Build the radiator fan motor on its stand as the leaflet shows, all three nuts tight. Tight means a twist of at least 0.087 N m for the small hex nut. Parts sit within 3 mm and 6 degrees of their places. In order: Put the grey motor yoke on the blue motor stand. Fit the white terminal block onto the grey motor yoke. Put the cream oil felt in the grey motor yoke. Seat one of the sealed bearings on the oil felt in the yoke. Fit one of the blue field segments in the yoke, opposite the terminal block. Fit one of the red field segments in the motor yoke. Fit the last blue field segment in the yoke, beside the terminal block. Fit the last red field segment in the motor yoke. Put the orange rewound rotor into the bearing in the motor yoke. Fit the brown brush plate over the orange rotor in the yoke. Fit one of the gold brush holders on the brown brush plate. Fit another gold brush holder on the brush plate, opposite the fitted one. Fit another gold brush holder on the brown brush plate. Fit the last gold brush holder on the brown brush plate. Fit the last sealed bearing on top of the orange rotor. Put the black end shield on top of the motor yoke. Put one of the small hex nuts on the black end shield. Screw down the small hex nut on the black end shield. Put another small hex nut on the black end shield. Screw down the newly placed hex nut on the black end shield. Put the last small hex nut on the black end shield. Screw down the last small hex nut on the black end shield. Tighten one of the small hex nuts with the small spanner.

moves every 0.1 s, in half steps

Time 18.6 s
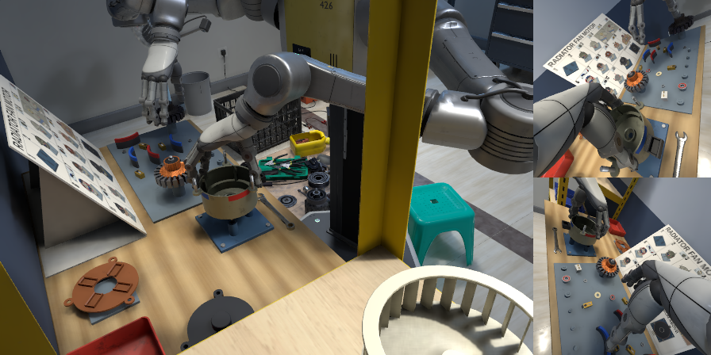C534 R441604483500600501470501404104t509490633i525612635m507613635r489613631e400567580 L477614420498600500598502481099t509507634i525393636m507392636r489394632e585579387

L500504502t496468502i498511502r500504500
L500504502t496468502
L501504504t496468502
L503504503t496468502r500505501
L502504501t496468502
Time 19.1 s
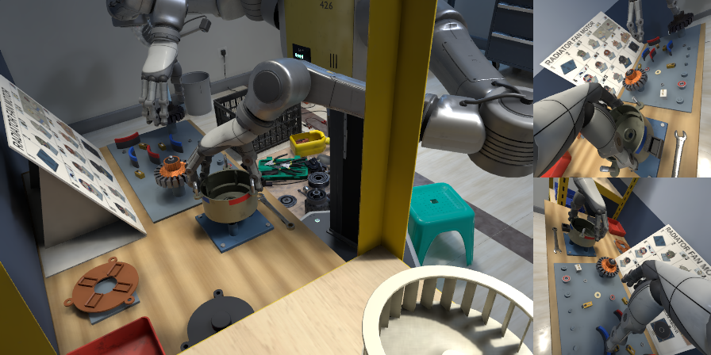C534 R441604483500600501470501404104t509490633i525612635m507613635r489613631e400567580 L477617420498600500598502481099t509507634i525393636m507392636r489394632e585580387

L500504502t496468502
L500504502t496468502
L500504502t496468502r501504500
L502504501t496468502
L502504501t496468502
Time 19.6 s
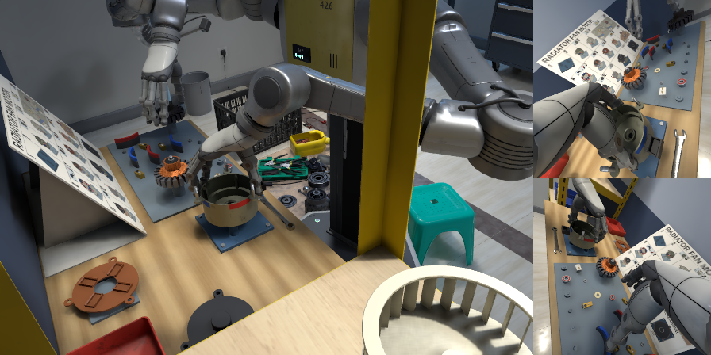C534 R441604483500600501470501404104t509490633i525612635m507613635r489613631e400567580 L477619420498600500598502481099t509507634i525393636m507392636r489394632e585582388

L502504501t496468502r500505501
L503504503t496468502i499511502
L500496502t496468502
Lt496468502
Lt496468502
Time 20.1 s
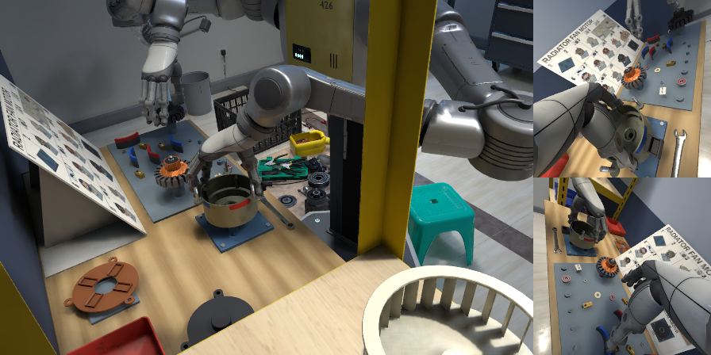C534 R441604483500600501470501404104t509490633i525612635m507613635r489613631e400567580 L477619420498600500598502481099t509507634i525393636m507392636r489394632e586582388

Lt496468502r501504500
Lt496468502
Lt496468502
Lt496468502r500505501
L503498503t496468502
L503500503t496468502
L502502501t496469502
L502504501t496468502r500504500
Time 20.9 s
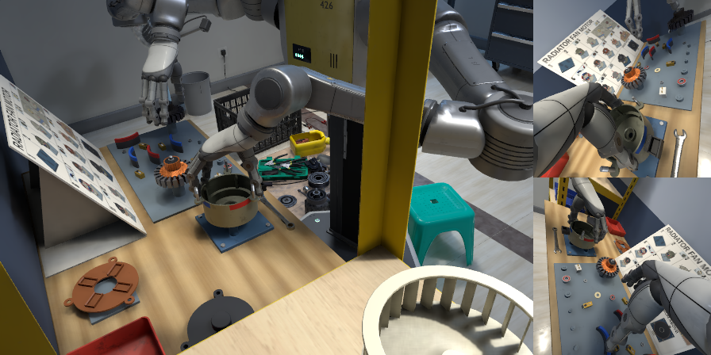C534 R441604483500600501470500404104t509490633i525612635m507613635r489613631e400567580 L477619420497600500598503481099t509507634i525393636m507392636r489394632e586582388

Lt496469502
Lt496468502
Lt496469502r501505501
Lt496468502
L500504502t496469502
Lt496469502
Lt496468502i498510502m500509501r500504500
Lt496468502
Lt496468502
Lt496468502r500505501
L500496502500500500500t496468502
Lt496468502
Lt496468502r501504500
Lt496468502m501509500
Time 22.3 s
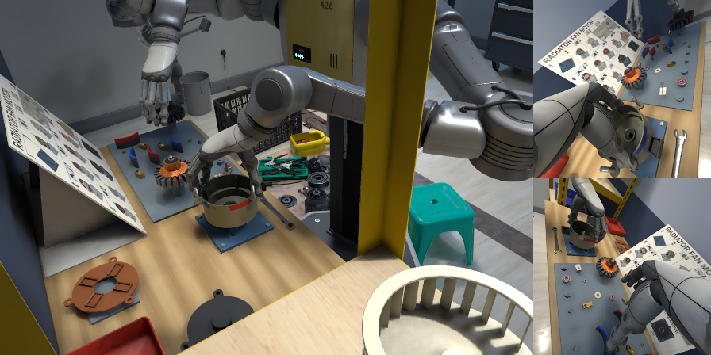C534 R441604483500600501470501404104t509490633i525612635m507613635r489613631e400567580 L477619420497600500598503481099t509507634i525393636m507392636r489394632e586582388

Lt496468502
L500496502t496468502r500505501
Lt496468502
Lt496468502
Lt496468502r500504500
Lt496468502
Lt496468502
Lt496468502r501505501
Lt496468502
L500498502t496476503i499507502m501507501r500504500
Lt499492501i500502500m500502500r500501500
Lt500501500i500499500m500499500r500499500
Li500498500r500499500
L502498501i500498499m500499500r500499500
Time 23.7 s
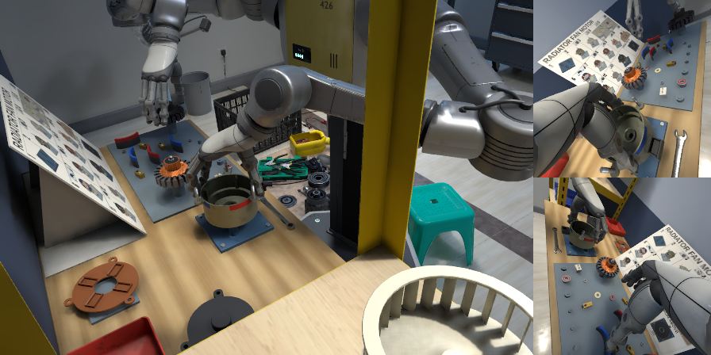C534 R441604483500600501470501404104t509490633i525612635m507613635r489613631e400567580 L477619420497600500598503481103t509510633i525392636m507391636r489393632e586582388

Lt500499500i500498499m500499500r500498500
Lt500501500i500496499m500497499r500497500
Lt499506496i500491496m500492496r500491498
Lt499511493i500488493m500489494r500488495
Lt499509495i499494496m500490495
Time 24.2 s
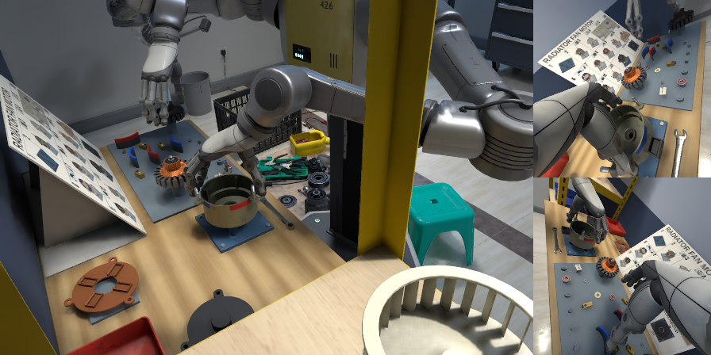C534 R441604483500600501470501404104t509490633i525612635m507613635r489613631e400567580 L477619420497600500598503481104t508515630i525384633m507383633r489384630e586582388

Li500494495r500492496
Lt500501500i500497498
Lm500499499
hold
L500496502
L500486502500500498500
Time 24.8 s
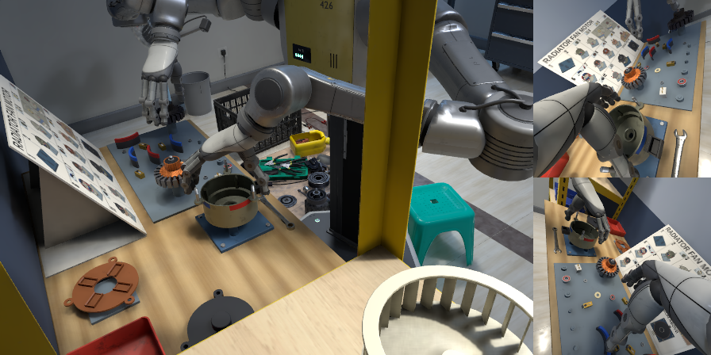C534 R441604483500600501470501404104t509490633i525612635m507613635r489613631e400567580 L477619420497600500598503481104t508520627i525378629m507377629r489377626e586582388

L500476502499500496500
L500464502500500494500
L499456504
L500456506499504496500
L500458510500510498500
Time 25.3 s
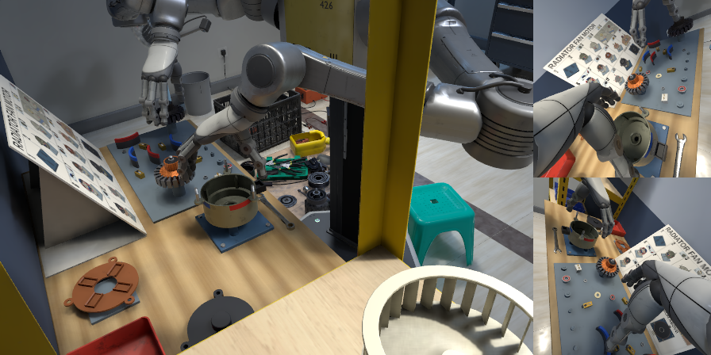C534 R441604483500600501470501404104t509490633i525612635m507613635r489613631e400567580 L477610421501600500598499480104t508520627i525378629m507377629r489377626e582575386

L498462517500514500500
L497470521500514500500
L500484515
hold
hold
hold
